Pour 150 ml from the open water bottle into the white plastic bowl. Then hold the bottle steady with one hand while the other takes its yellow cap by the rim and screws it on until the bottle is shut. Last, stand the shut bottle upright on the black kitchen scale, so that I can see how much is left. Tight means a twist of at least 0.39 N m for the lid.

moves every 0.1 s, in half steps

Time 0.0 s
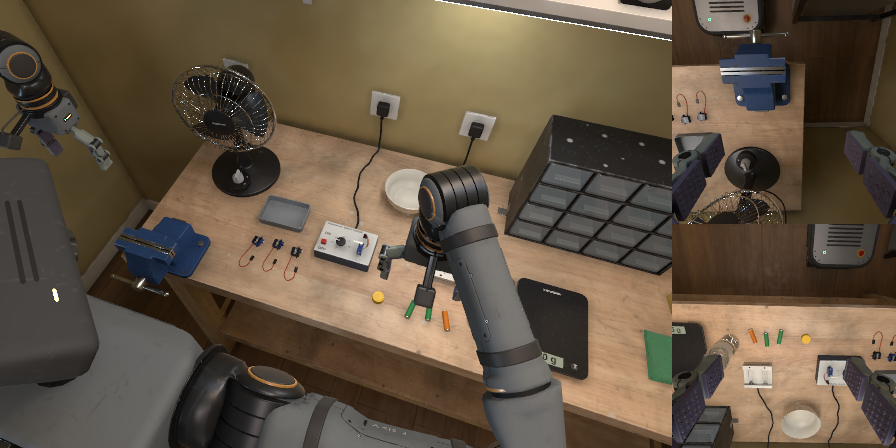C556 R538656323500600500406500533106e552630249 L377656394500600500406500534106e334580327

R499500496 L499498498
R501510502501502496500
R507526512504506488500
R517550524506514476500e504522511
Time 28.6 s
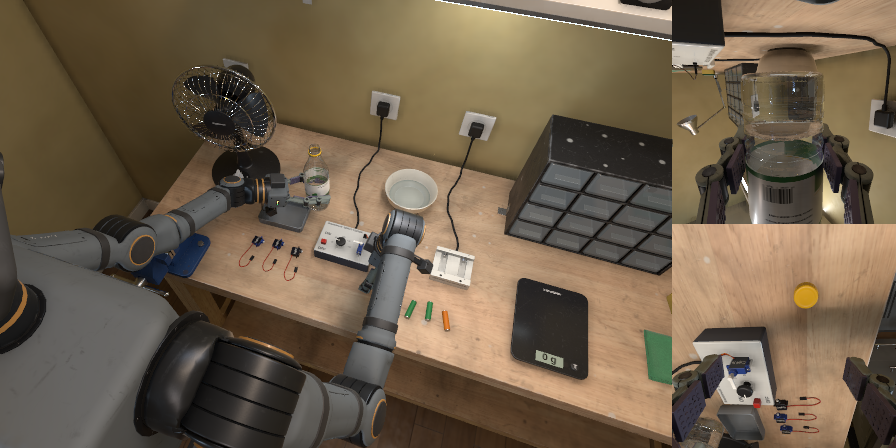C556 R527720364486598514458507409105e509680280 L495715422597518517482500598058e405665349

R525520452471482468500
R515512471480488480500
hold
R502500493
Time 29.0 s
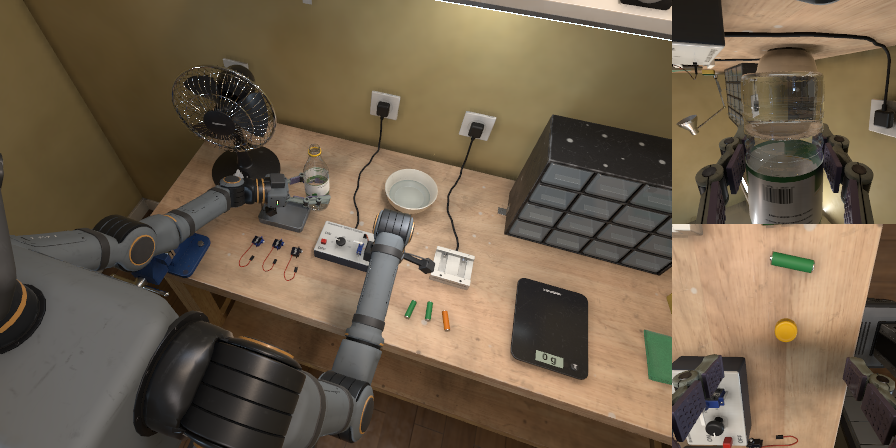C556 R531723358499600501466501406105e504681282 L495715422597518517482500598058e405665349

hold
hold
R497500499500500500460
R497514499500500500460
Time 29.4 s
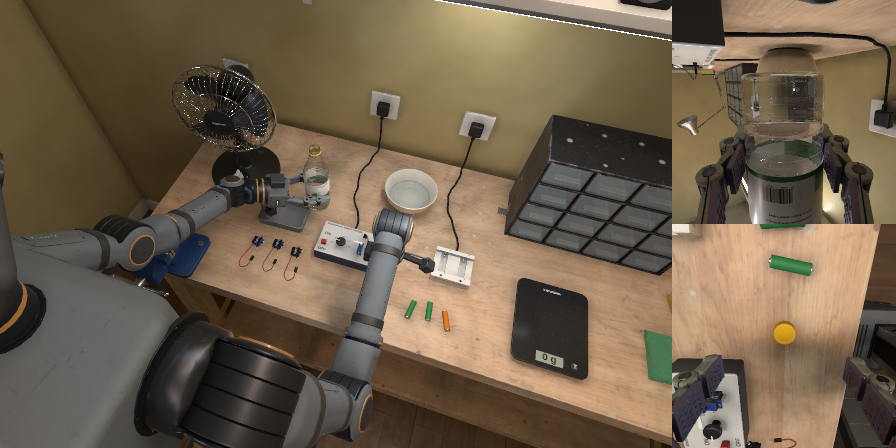C556 R531723358500600500467500406105e504681282 L495715422597518517482500598058e405665349

R497530499500500500460
R497548499500500500460
R497558499500500500462
R497560497
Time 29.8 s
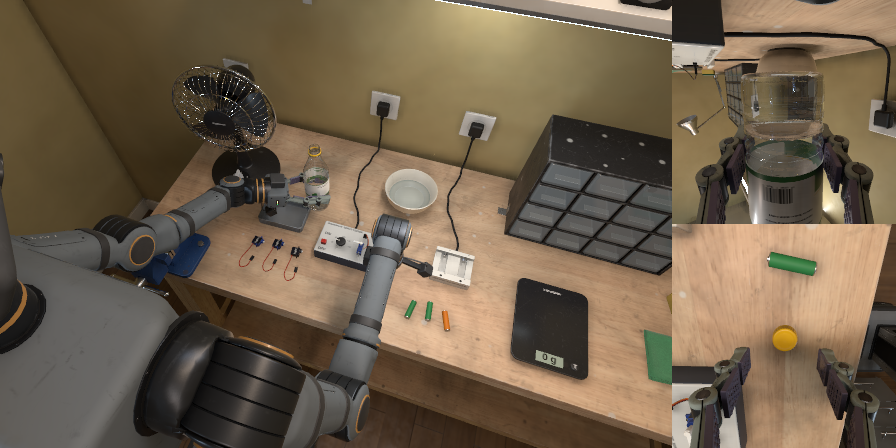C556 R531729358499600500467499406057e503682282 L495715422597518517482500598058e405665349

R499556496501500497500
R499546496
R497536499
hold
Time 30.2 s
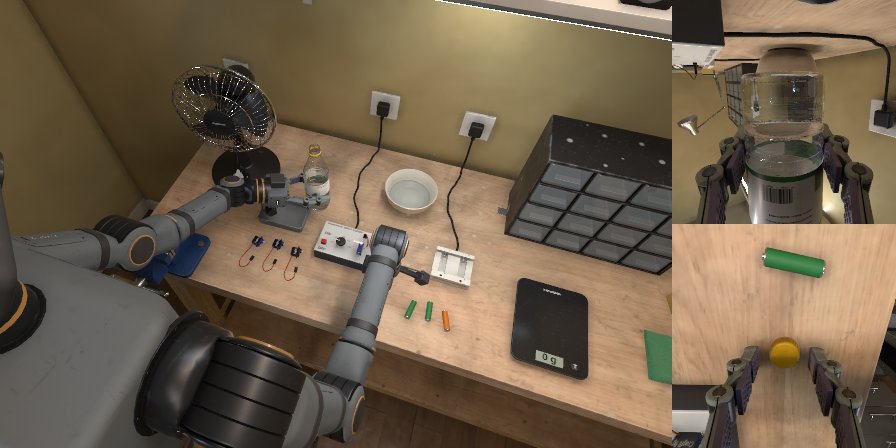C556 R531738358500600500467500406048e501682282 L495715422597518517482500598058e405666349

R497510499
hold
hold
hold
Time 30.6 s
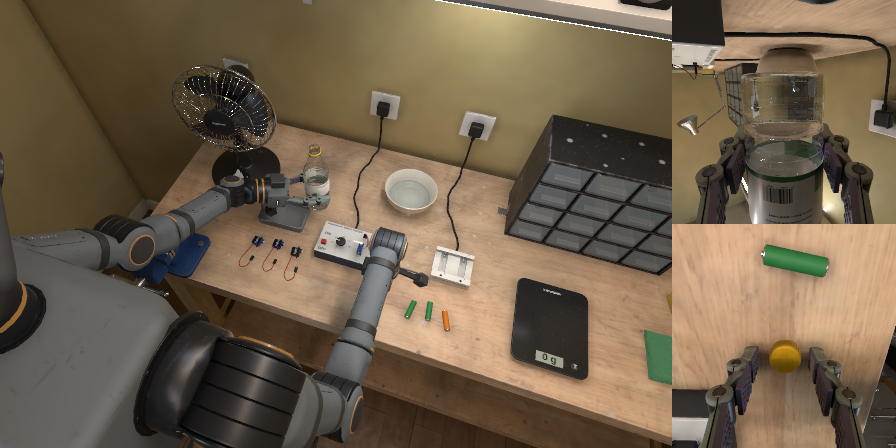C556 R531740358500600500467500406048e501682282 L495715422597518517482500598058e405665349

hold
R497496499500500500460
R497496499500500500460
R497496499500500500460
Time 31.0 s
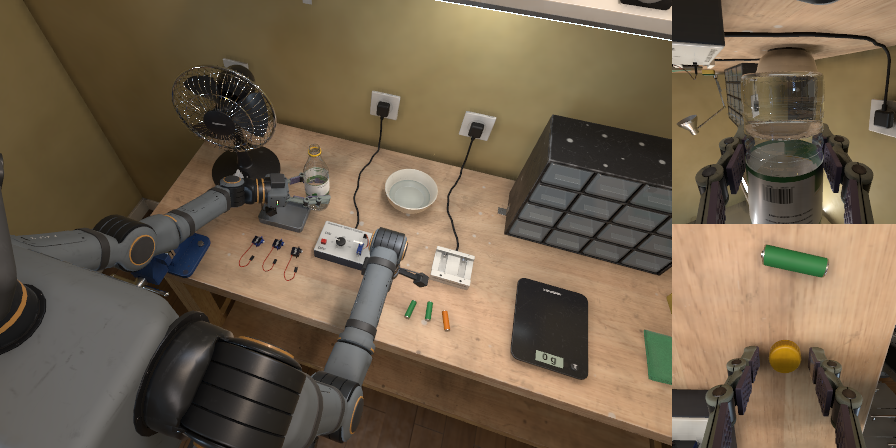C556 R531739358500600500467500406047e501682282 L495715422597518517482500598058e405665349

hold
R499498498500500500461
hold
hold
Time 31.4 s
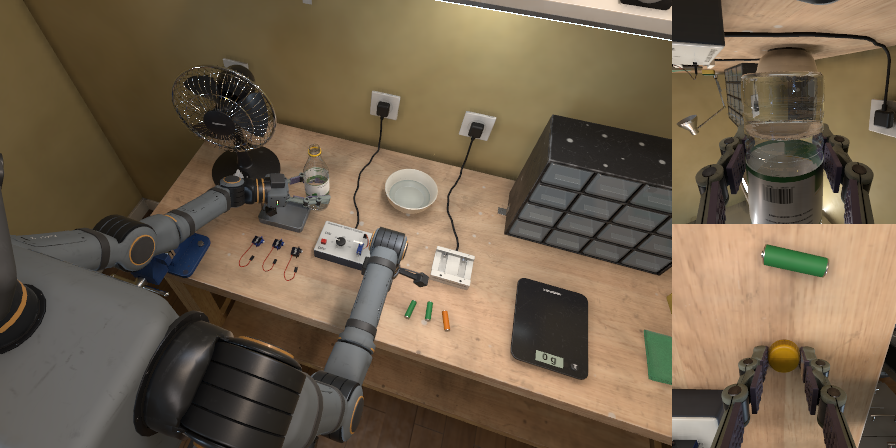C556 R531739358500600500467500406030e501682282 L495715422597518517482500598058e405665349

hold
R497498497
hold
hold
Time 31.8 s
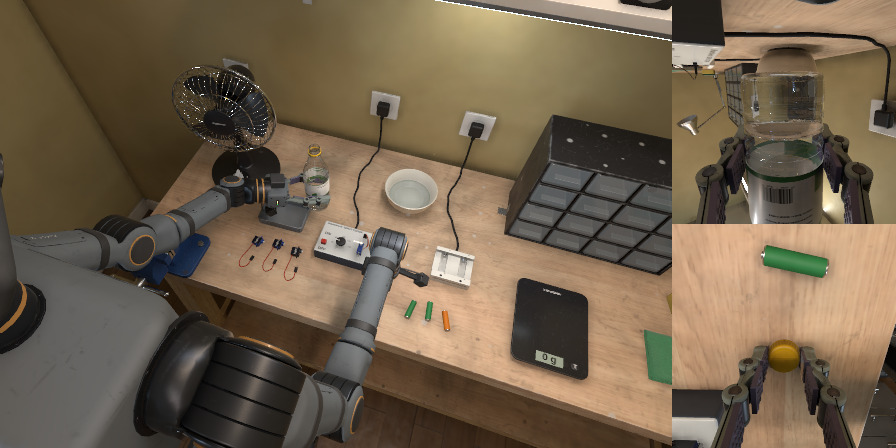C556 R531739358500600500467500406030e501682281 L495715422597518517482500598058e405665349

hold
R495488504
R491470512503498501500
R487448528507494502500
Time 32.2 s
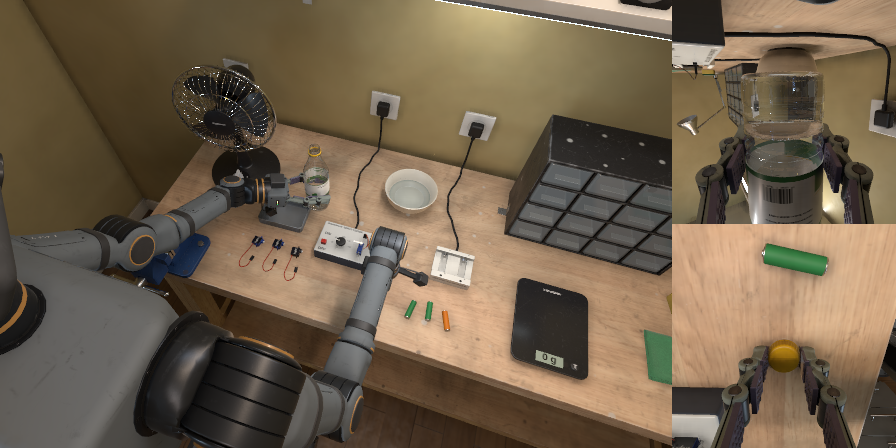C556 R530738358500600500467500406030e500682282 L495715422597518517482500598058e405665349

R479432548510488505500
R472420570513484506500
R466414587515480507500
R464410598513476506500
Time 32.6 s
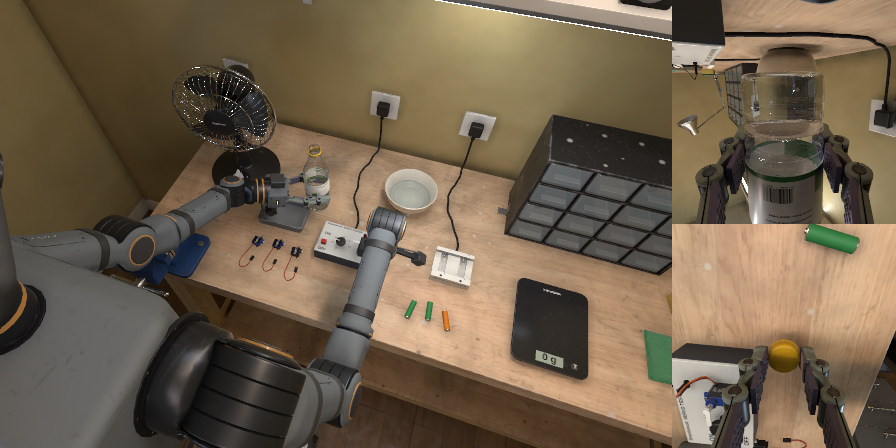C556 R527727368497600506474505404030e500681288 L495715422597518517482500598058e405665349

R465408602510474505500
R466406604506474504500
R468404603503474503500
R466400600499474503500
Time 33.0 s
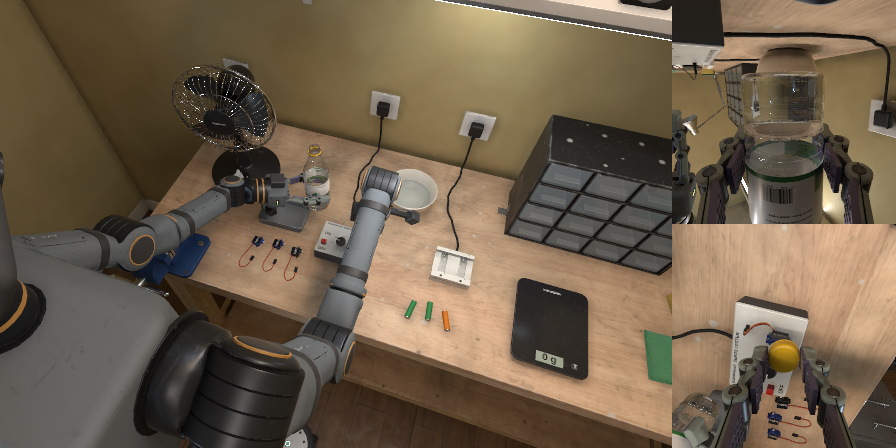C556 R522713384493599510487509401030e498675304 L495715422597518517482500598058e405666349

R465398596494474500500
R460394589490472497500
R454392585488470496500
R448390579490468495500
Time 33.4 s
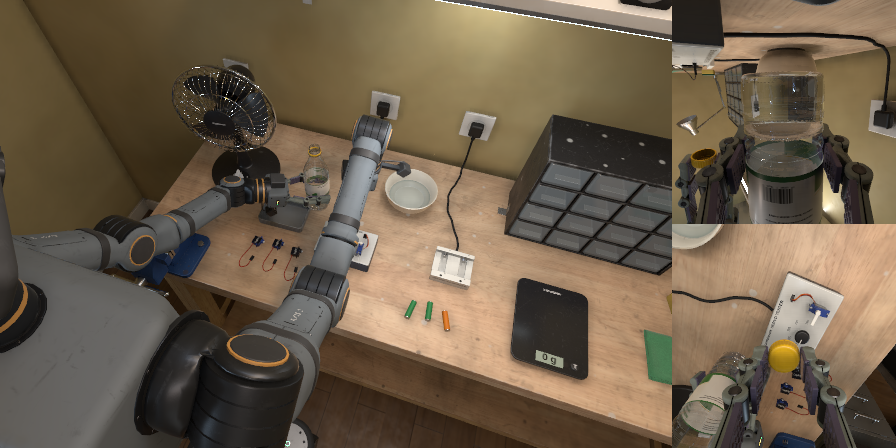C556 R516697400492600504503504400030e495662323 L495715422597518517482500598058e405666349

R441390573489468493500
R435392566493466492500
R429394562495464491500
R425402557499462492500
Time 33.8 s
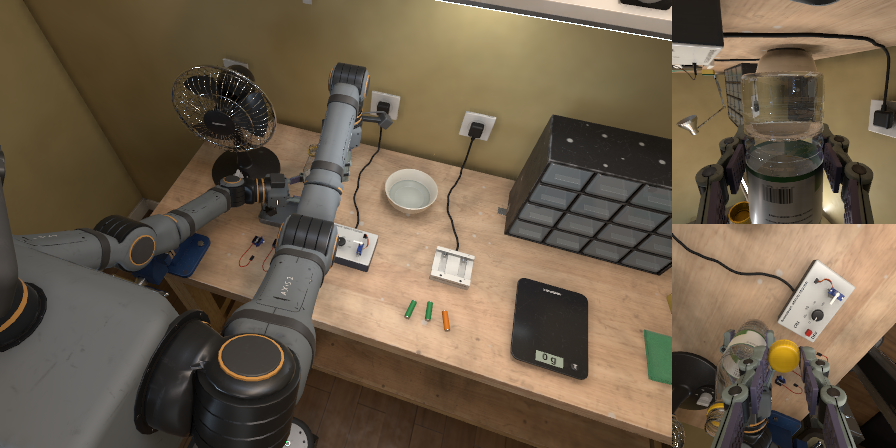C556 R507680412496600497521498402030e491644336 L495715422597518517482500598058e405666349

R423414552504464494500
R430434543507468495500
R440458535509474497500
R457476522508482497500
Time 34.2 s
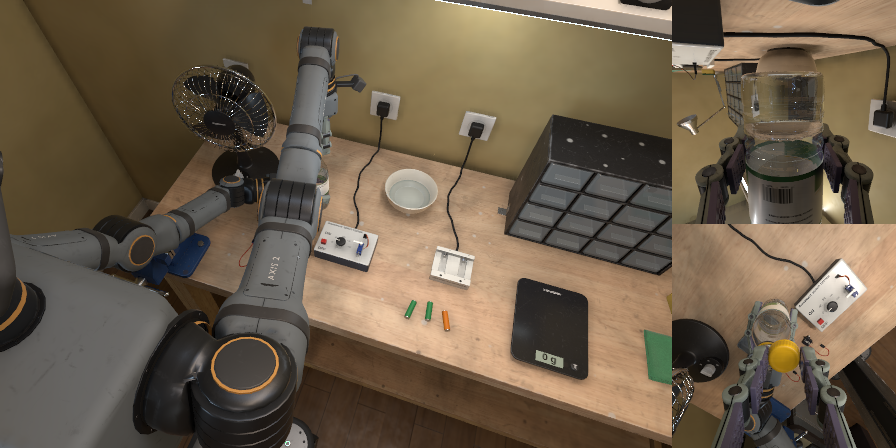C556 R495669420500600498539498408030e485630342 L495715422597518517482500598058e405666349

hold
hold
hold
hold
